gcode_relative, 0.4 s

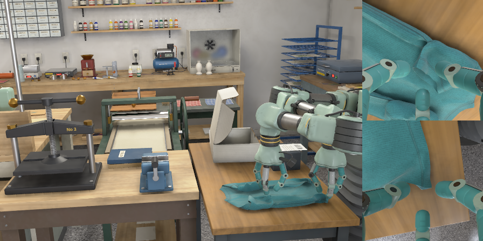R 326 142 50, 0 0 -100, -70 71 -1, 34, tips 0 -25 147, 22 12 147, -22 13 146. L 512 115 60, 0 0 -100, 49 87 0, 34, tips 0 25 147, 21 -12 147, -22 -12 147. Base. Camera 859 1265 622, -6 -96 -27, -100 7 -3

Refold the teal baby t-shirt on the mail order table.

T1 G91 G1 X0.8 Y0.0 Z-16.1
T2 G91 G1 X-0.4 Y0.1 Z-19.0 A0.1 B0.3 C-0.5 S33.6
